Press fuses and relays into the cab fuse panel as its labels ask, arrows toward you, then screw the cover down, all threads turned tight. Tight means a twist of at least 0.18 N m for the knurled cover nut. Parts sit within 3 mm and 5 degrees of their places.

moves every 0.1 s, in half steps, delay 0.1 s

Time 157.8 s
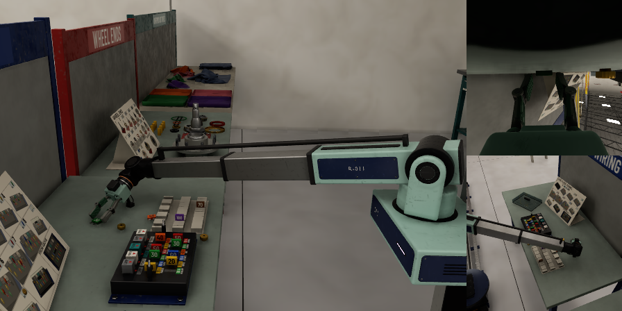C519 R390674605455550426585500448043e437640635

R500502500500500500473
hold
hold
hold
hold
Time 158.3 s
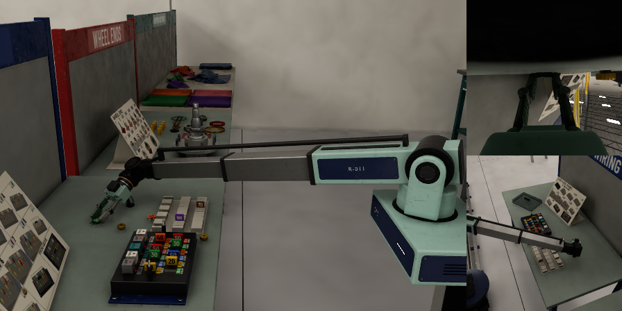C519 R390675605455550426585500448028e437641635

hold
R500494500
R500486500
R500470500
R500454500
R500452500
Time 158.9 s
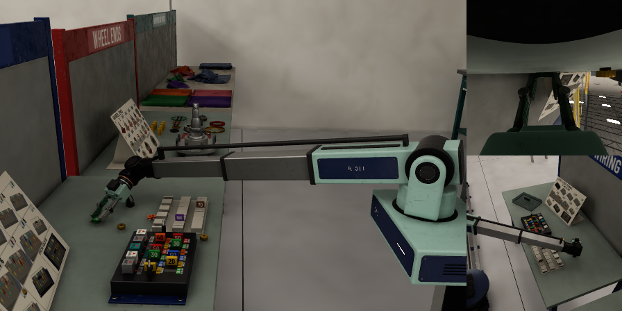C519 R390673605455550426585500448027e437639635

R500464500
hold
hold
hold
hold
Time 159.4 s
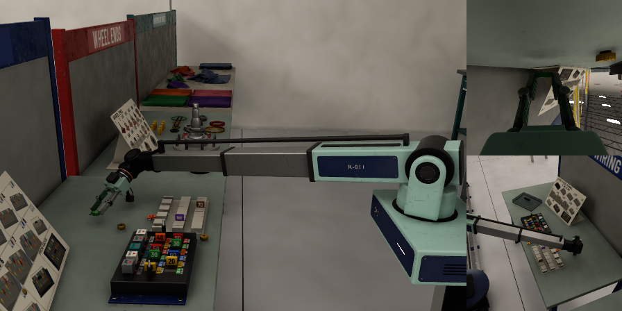C519 R390667605455550426585500448027e437633635

hold
R513468484508498499500
R528438463516494496500
R555416428530490490500
R578416399542486481500
R595430377550482475500
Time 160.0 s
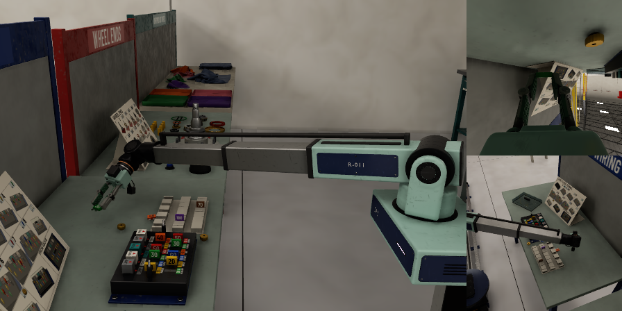C519 R395658599459558430587503451027e440624629

R604442364556480473500
R608456358560480471500
R610466358562482472500
R612474357562482472500
R612480357563482474500
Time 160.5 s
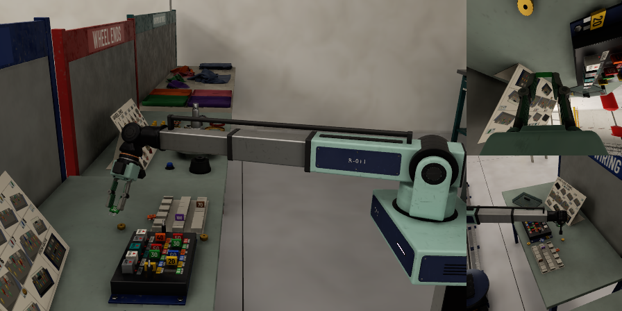C519 R416648572480587455593503464027e450599593

R612486357564482478500
R612490357565482480500
R614496356566482482500
R612502357567480485500
R610508358568480487500
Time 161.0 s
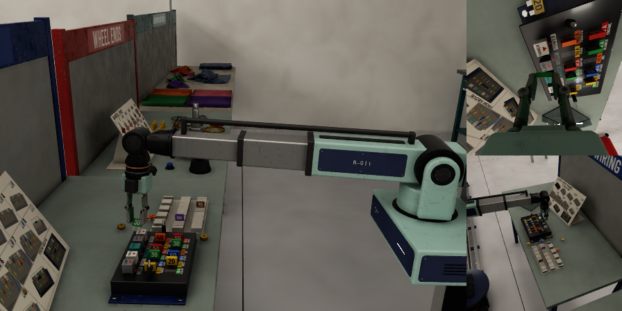C519 R438646543497600495597502477027e463589548

R608516358569478489500
R603528365565478491500
R593540378562476492500
R572552406549480493500
R551554434534486493500
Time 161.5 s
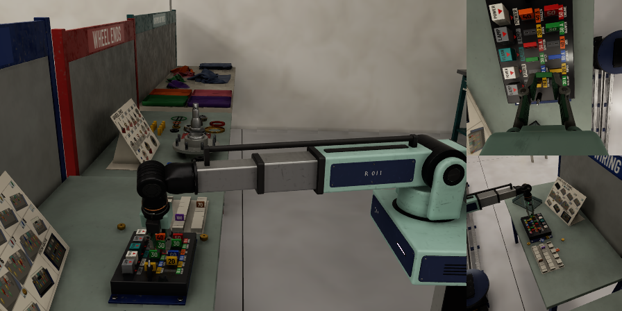C519 R459651516500592539600503493027e482596502

R529542464519492494500
hold
hold
hold
hold
